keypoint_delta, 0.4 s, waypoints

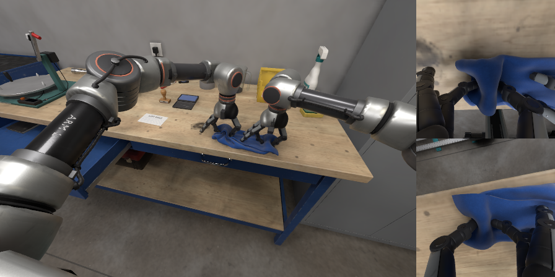R 230 428 484, 0 100 0, -94 0 35, 24, tips 0 -25 143, 23 92 138, 0 17 144, -23 89 140. L 68 427 541, 0 100 0, 94 0 -35, 30, tips 0 28 144, 23 -92 137, 0 -20 144, -23 -92 137. Base. Camera 602, 0 65 76, 100 0 0

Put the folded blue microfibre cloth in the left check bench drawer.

R495502502513501496487501505t500498502i500511491m500509504r500513489 L505504499503501498494500501t500498501i500489492m500497502r500490492 B500500500
